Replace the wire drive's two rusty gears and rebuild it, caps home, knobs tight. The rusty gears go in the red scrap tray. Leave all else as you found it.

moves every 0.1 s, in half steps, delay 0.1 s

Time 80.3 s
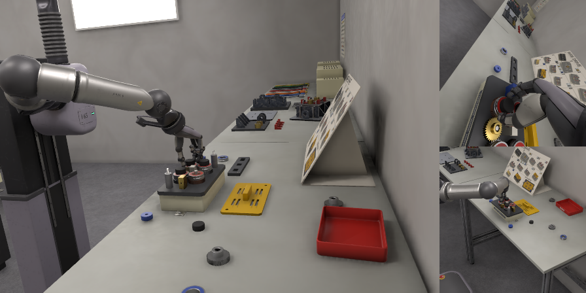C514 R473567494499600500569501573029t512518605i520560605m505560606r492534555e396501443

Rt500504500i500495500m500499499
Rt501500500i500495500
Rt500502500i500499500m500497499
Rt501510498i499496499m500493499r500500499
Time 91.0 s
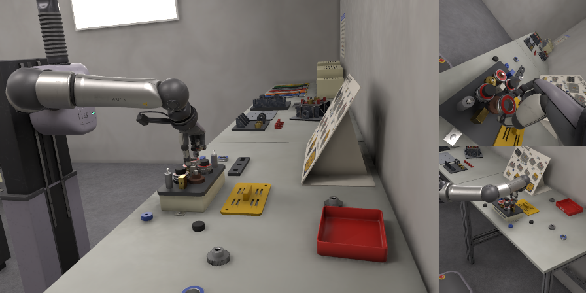C514 R475559467499600500533501594023t512515605i513563605m505537555r492536549e395508441

R449532383500526500500m500500498
R452546385500526500500r500500499
R453556391500526500500
R455570402499526502500
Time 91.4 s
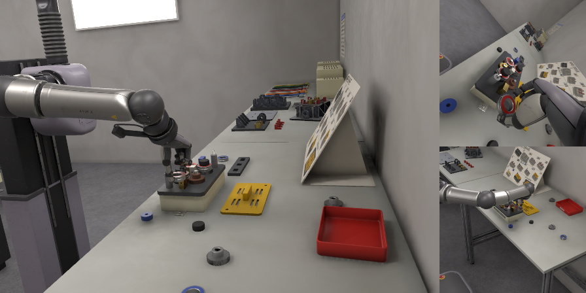C514 R468563450499600501545500589022t512515605i513563605m505537553r492536548e387511438

R460584413499526502500
R468588433499524502500
R480582455498520499500
R488566475
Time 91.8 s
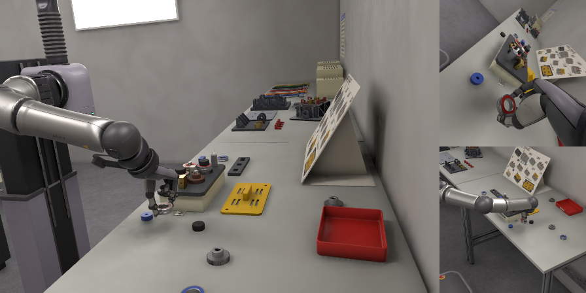C514 R461576435498600501558500582022t512515605i513563605m505538553r492536547e382515437

R494546491498506499500
R497528501
hold
hold
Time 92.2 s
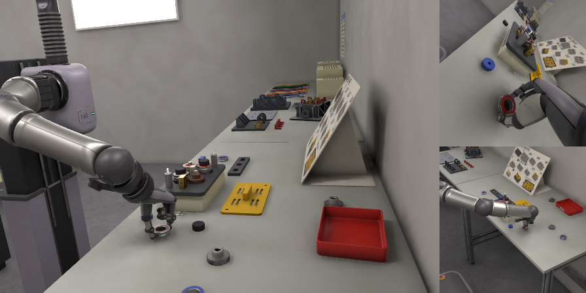C514 R460586431499600501562500578023t513515605i513563605m505538553r492536547e383518437

hold
R501502503t501506499i500494499
Rt500502500i500498500
Rt500499500i500501500
R499496504t500498500i500503500
R498470506t500497500i500504500
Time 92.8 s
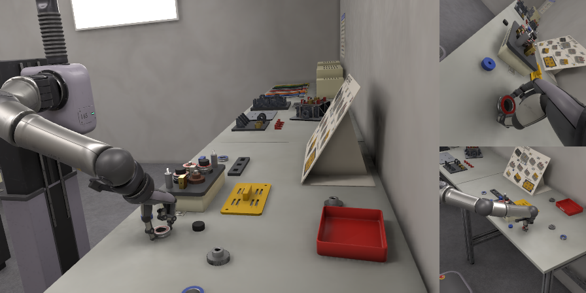C514 R460586432499600501562500578024t512514605i513565605m505538553r492536547e383518437

R499440512500502500500t500495500i500504500e476484496
R505410532500508500500i500503500m500499504r500499504e466476494
R510400557500512500500m500499506
R515404585500518500500m500499507r500499505
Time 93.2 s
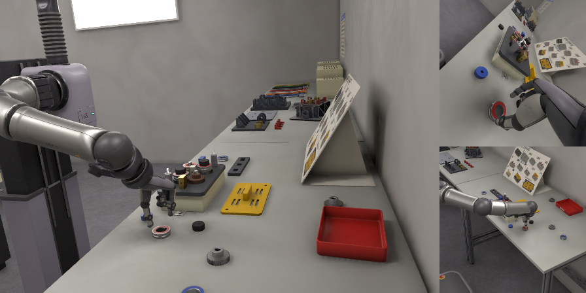C514 R460577434499600501564500577030t512510605i513568605m505537555r492535549e380516436

R520416603500520500500m500500505r500499504
R523430617500522500500m500500503r500499504
R524442622500522500500m500500502
R524454629500524500500
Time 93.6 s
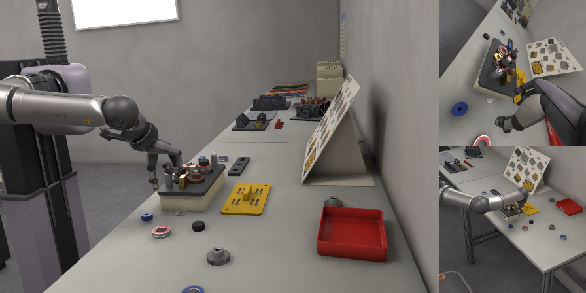C514 R464563451498600500572501569031t512509605i513569605m505536561r492534554e375511435

R526462633501524498500
R527470634503524499500e538480509
R529480633503524499500
R527494632502522501500
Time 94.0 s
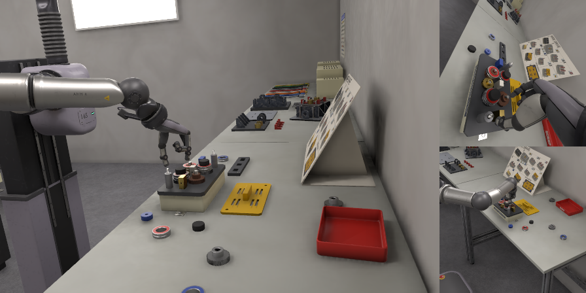C514 R469557475498600501582501557031t512509605i513569605m505536562r492534555e380506437

R524510625500522500500
R520530603500518500500
R515542575501514498500
R508536542501510498500
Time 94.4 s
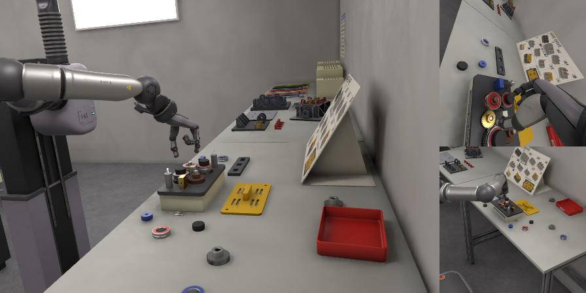C514 R472559491498600500587501549031t512509605i513569605m505536562r492534555e389502440

hold
hold
hold
hold
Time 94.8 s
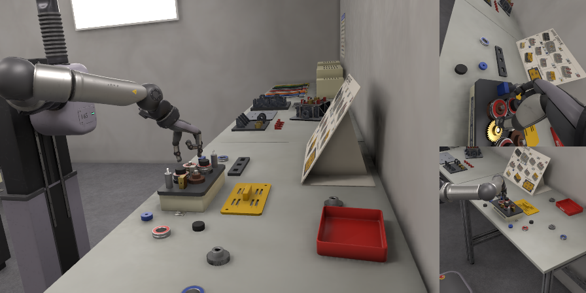C514 R473563494499600501589500546031t512509605i513569605m505536562r492534555e393502441

R499502502
R497506501t500504500i500495500
R497518501t501502500i500499500
R497528501t500504500i500496500e501514498
R499532502t500499500i500502500e504520498
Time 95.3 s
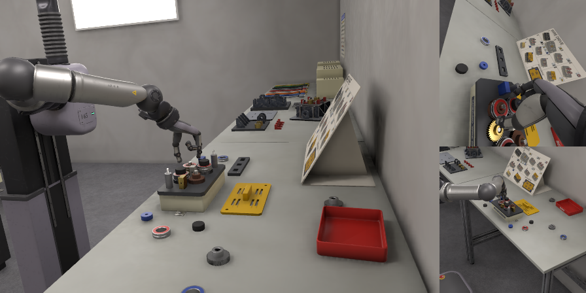C514 R473564494499600501589500546027t512511605i513566605m505536562r492534555e393503441

R499528502t500499500e504518498
R499518502e503510499
hold
hold
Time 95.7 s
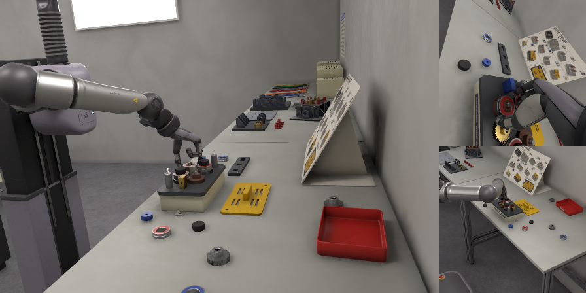C514 R472569494499600501589500546028t512511605i513568605m505536562r492534555e394505441

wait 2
Rt500505500i500496500
Ri500495500
Rt500505500i500495500
Rt500505500i500495500
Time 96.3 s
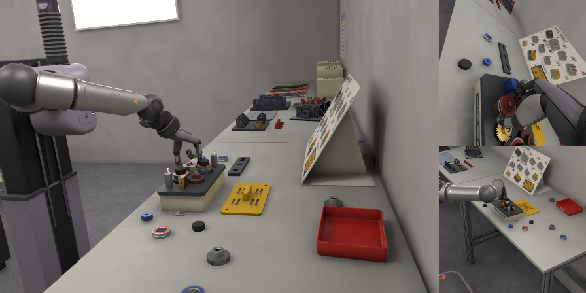C514 R472570494499600501589500546023t513515605i513564606m505536562r492534555e394505441

Rt500502499i500498499
Rt500506499i500494499m500500499r500500499
R501496503t501509498i501491498m500500497r500500497
R499484502
R499468502i501491499m500500497
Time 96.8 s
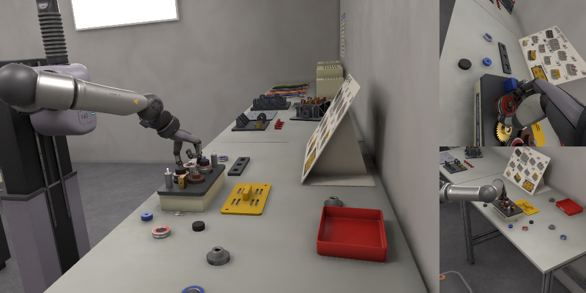C514 R472569494499600501589501546021t513516604i513563605m505536560r492534553e394505441

R499448504m500500497r500500498
R503438514r500500498
R505446547m500500497r500500498
R506466581
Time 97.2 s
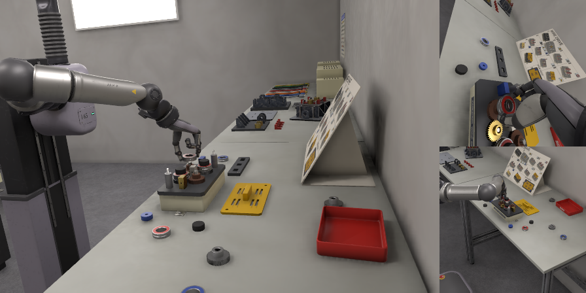C514 R473561496499600501589500546021t513516604i513563605m505536556r492534551e393501442

R509490612t500509499m500500497r500500498e568482539
R510510628
R514526633
R516536634m500501499r500501499
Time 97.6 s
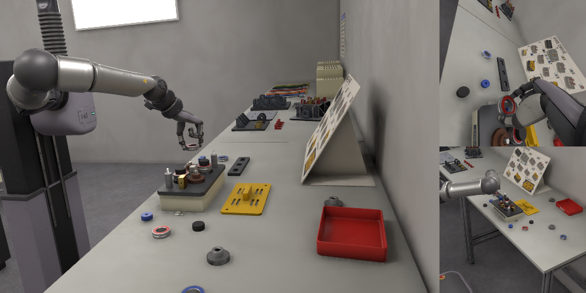C514 R474560512499600501589501546021t513516605i513563605m505536554r492534549e402499447

R515546631e595520581
R512556629
R510570620r500501499
R510582606
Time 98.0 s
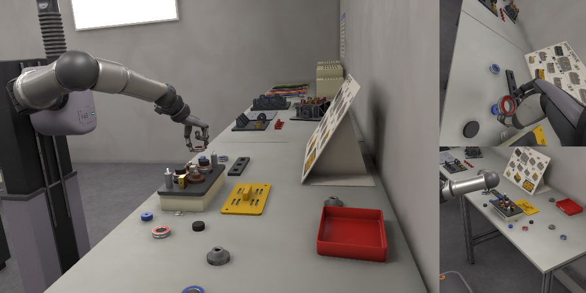C514 R477570536499600501589501546021t513516605i513563605m505537553r492535548e421502463

R508586578
R504582548
R500562524
R499542509
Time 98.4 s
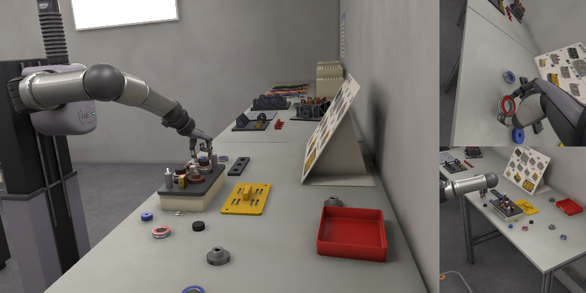C514 R478583547499600501589501546021t513516605i513563605m505537553r492536547e429511473

R498522503
hold
hold
hold
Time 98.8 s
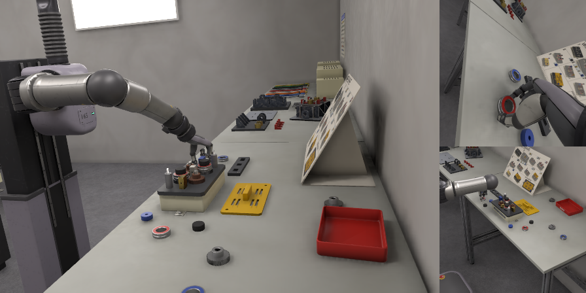C514 R478586547499600501589500546023t512515604i513563605m505537553r492536547e429513473

Rt500504499i500495499
Rt501500500i501500500
R498500499t500498500i500502500
R498496499t500497500i500503500
R497470501t500496500i500504500e493486488
R496440495t500495500i500505500m500500502r500499502
R495416475500498500500i500503500m500500505r500499504
R491410448m500499506r500498505
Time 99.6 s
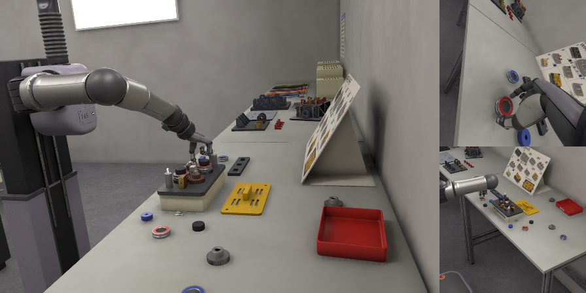C514 R478581546499600501589500546030t512511605i513568605m505537554r492535548e427508471

R492418420500496500500m500499506r500499505
R490430401500494500500m500500504r500500504
R490446387m500500503e424470420
R490456380499494502500e417484420
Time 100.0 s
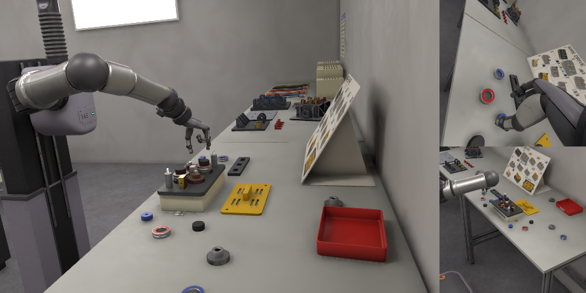C514 R477568533499600501588500548031t512509605i513569605m505536561r492534554e417500459

R487466376m500500501r500500501
R487474373499494502500
R486482375
R487490380500494500500
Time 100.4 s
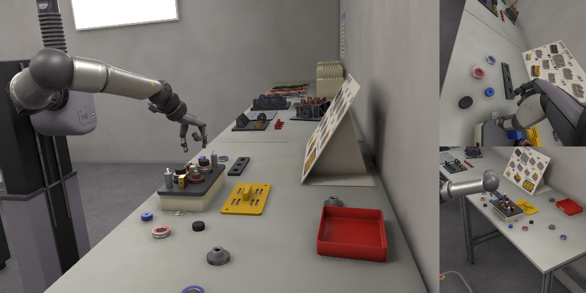C514 R475562512499600501586501551031t512509605i513569605m505536562r492534555e403499447

R488500400
R489510423500496500500e448522470
R494512455e471518483
Re487514491
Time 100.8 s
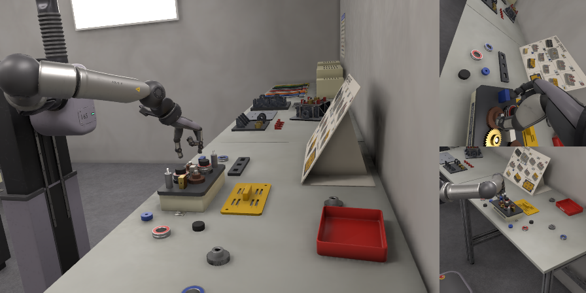C514 R473562496499600501585500553031t512509605i513569605m505536562r492534555e393502441

hold
hold
R499498502
hold
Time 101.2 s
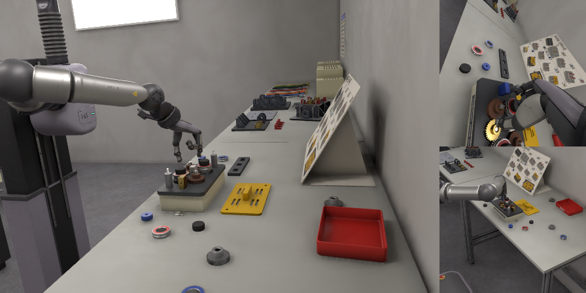C514 R473563494499600501585500553031t512509605i513569605m505536562r492534555e393503441

Rt500505500i500495500
R498502503
R498510503t500505500i500495500
R497526505t500504500i500495500
R498534503t500504500i500495500
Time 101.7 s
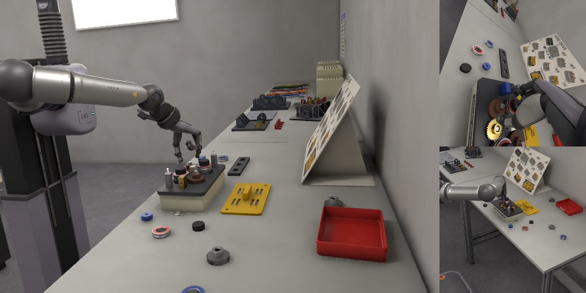C514 R473565494499600501585500553023t512515605i513563605m505536562r492534555e393503441

R498534503t500504500
R499524502i500496500
Rt501507499i501492499m500500498r500500498
Rt500501500i499500500m500500501r499500500
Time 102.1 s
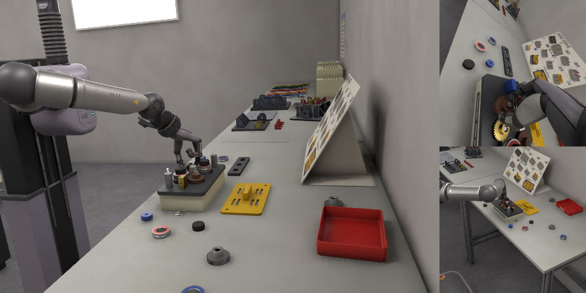C514 R472569494499600501585500553015t513519604i513557605m505536562r492534555e394505441

Ri500502500m500500501r500500501
R499500502i500504500r500500501
Ri500502500
Rt500504500i500496500
Rt500506500i500496500
Ri500495500
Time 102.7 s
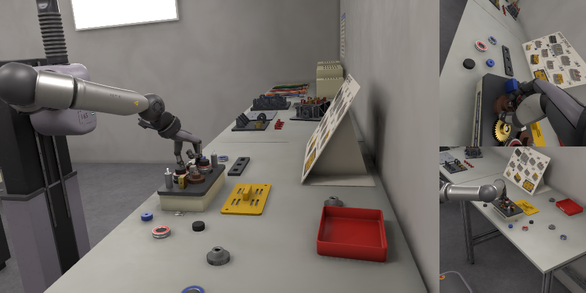C514 R472570494499600501585500553014t513521605i513558605m505536563r492534555e394505441

Rt500505500i500495500
Rt500504500i499500500
Rt500502499i500497499
Rt500506498i501493498m500500498r500500499
Rt501509497i502489497m500500497r500500497
hold
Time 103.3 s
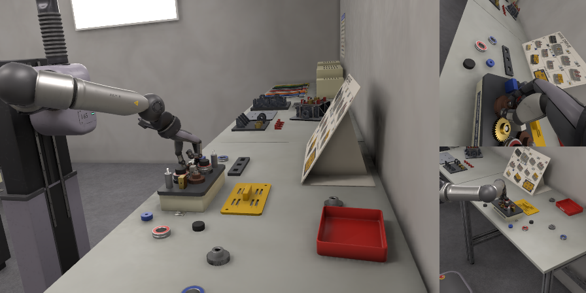C514 R472570494499600501585500553008t513526604i513555605m505537561r492534554e394505441

Rt500509497m500500497
Rm500500497r500500498
R501494503r500500498
R501486503t501509498m500500497r500500498
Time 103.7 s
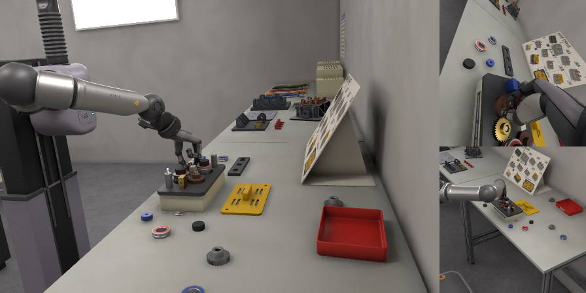C514 R472570494499600501585501553008t512526604i513555605m505537558r492534551e394505441

R499466504
R499446504m500500497r500500498
R502430501500502500500
R511424491500504500500
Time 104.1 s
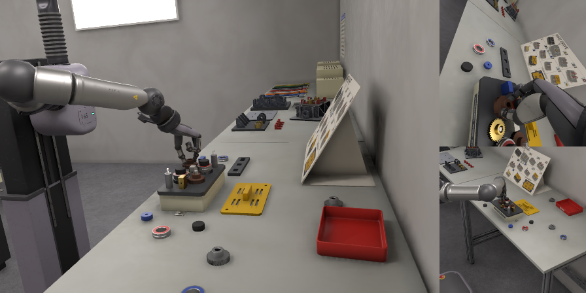C514 R473563494499600501585501553008t513526604i513555605m506537554r492534549e393502441

R535440466500514500500m500501499r500501498e501488503
R559462438500526500500
R579488416500536500500
R590506402500542500500
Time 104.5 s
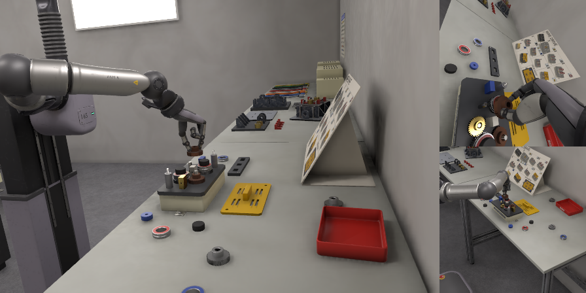C514 R480555486499600502591501542008t513526604i513555605m506537553r492535548e394500442

R595514398498544499500m500500499r500501499
R595520398498546499500e551512525
R593526401498546499500e559518530
R592532403498546499500e563528535
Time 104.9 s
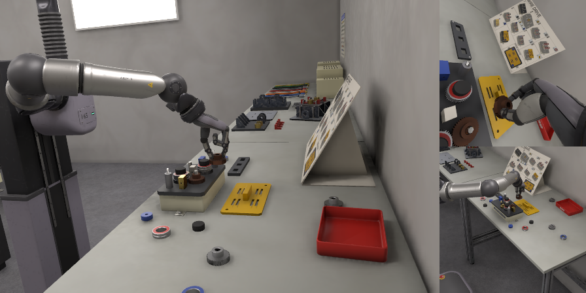C514 R496558469499600502598501518008t513526604i513555605m506537552r492536547e402502446

R589542403498544499500
R585552410498544499500
R572560426498538499500
R553560447498530499500
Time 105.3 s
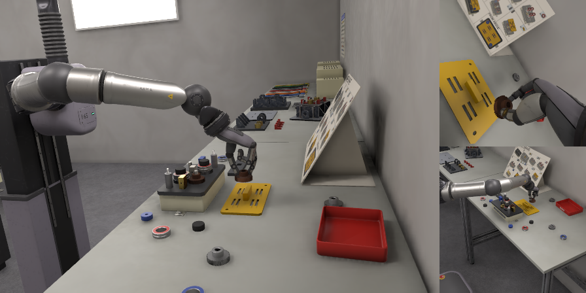C514 R509565455499600502600502496008t513526604i513555605m506537552r492536547e411506452

R532542471497518498500
hold
R504504498
hold
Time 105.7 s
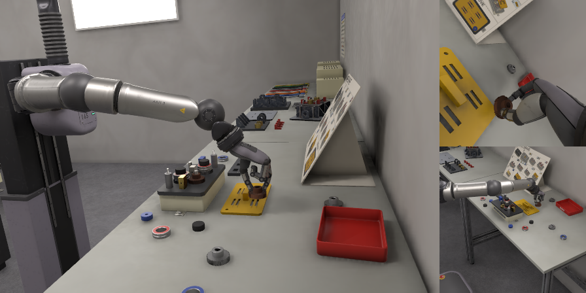C514 R515572449499600502599501485008t513526604i513555605m506537552r492536547e419513458

hold
R499498502
B503499500
B512496500
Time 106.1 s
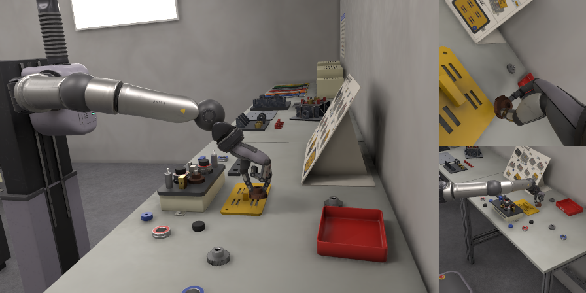C514 R515572449500600501599501485008t513526604i513555605m506537552r492536547e419513458

B526491500
B539487499
B550483499
B557481499
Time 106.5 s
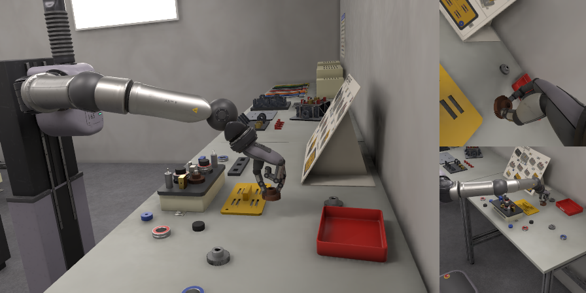C514 R527572440500600501599500485008t513526604i513555605m506537552r492536547e431513450

B560480500
B559481500
B554482499
B547484499
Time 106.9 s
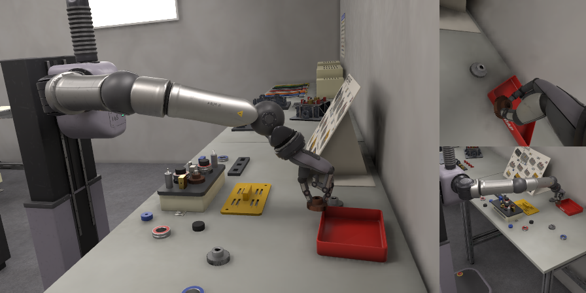C514 R549573425499600501599501485008t513526604i513555605m506537552r492536547e453513435

B536488500
B523493500
hold
hold
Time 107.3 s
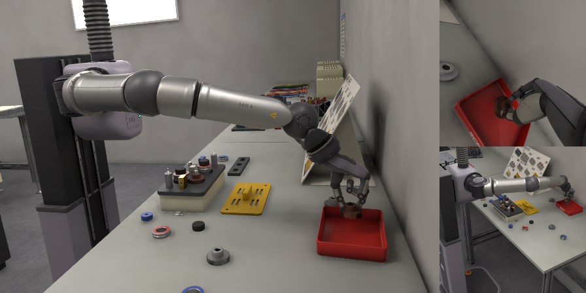C514 R559573419499600501599501485008t513526604i513555605m506537552r492536547e462512429

hold
hold
hold
hold
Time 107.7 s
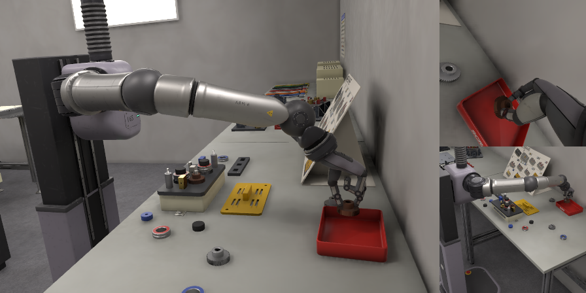C514 R558573419499600501599501485008t513526604i513555605m506537552r492536547e462513429

hold
hold
hold
hold
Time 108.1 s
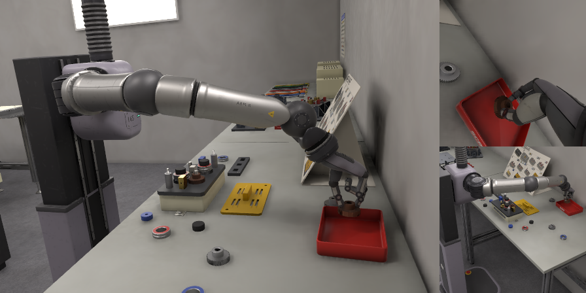C514 R558572419500600501599501485008t513526604i513555605m506537552r492536547e462513429

R507522504
R512544508
R513558509
R510552509t502509497
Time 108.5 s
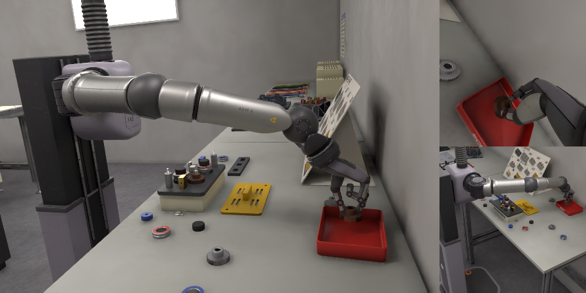C514 R559578420499600501599501485008t513526604i513555605m506537552r492536547e464517432

R506534506
R501514503
hold
hold
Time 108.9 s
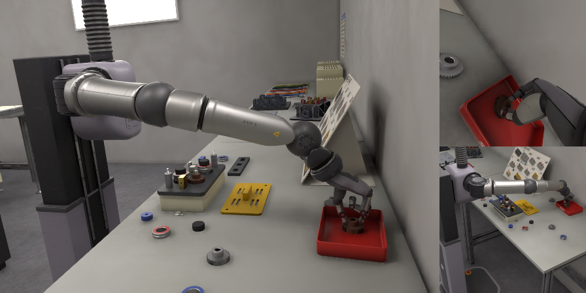C514 R560582420500600501599500485008t514526604i513555605m506537552r492536547e465520434

hold
R498500503t500505499i500495499
R499502504t500501500i500501500
Rt500499500i500502500
R501498503t500497500i500503500
R499482504t500497500i500503500
R499464509500498500500
